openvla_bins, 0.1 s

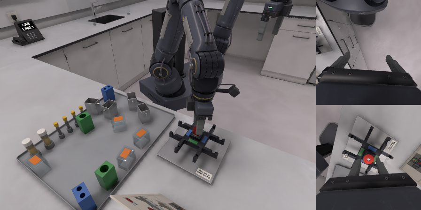R 136 70 620, 2 79 62, -1 62 -79, 45. L 453 -291 748, 2 78 62, 80 -38 46, 110. Base. Camera 1471, -2 -78 -62

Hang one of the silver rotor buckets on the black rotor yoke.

118 119 129 128 119 122 134 128 128 128 128 128 128 255 128 128 128
